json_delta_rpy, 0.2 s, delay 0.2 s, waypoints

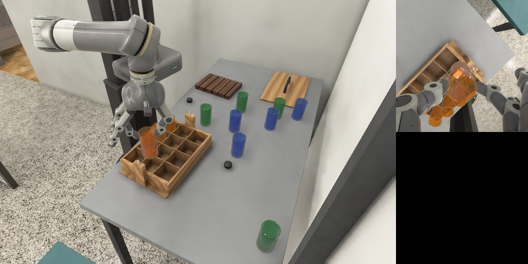R 482 -342 241, -3 -7 -100, -60 -80 7, 42, tips 0 -34 175, 30 99 175, 0 31 177, -30 96 176. Base. Camera 968 -676 741, -49 57 -66, 76 65 0

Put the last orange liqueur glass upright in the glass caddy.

{"arm": {"position": {"x": -84.6, "y": 6.6, "z": -40.0}, "rotation": {"roll": 0.5, "pitch": 0.7, "yaw": 0.0}, "grip": 0.18, "thumb": {"thumb_x": 0.0, "thumb_y": 17.5, "thumb_z": -5.0}, "index": {"index_x": 0.0, "index_y": -0.4, "index_z": 0.2}, "middle": {"middle_x": 0.0, "middle_y": -25.1, "middle_z": -8.1}, "ring": {"ring_x": 0.0, "ring_y": -0.4, "ring_z": 0.2}}, "base": {"forward": 0.6, "left": 0.0, "turn_left": 0.0}}
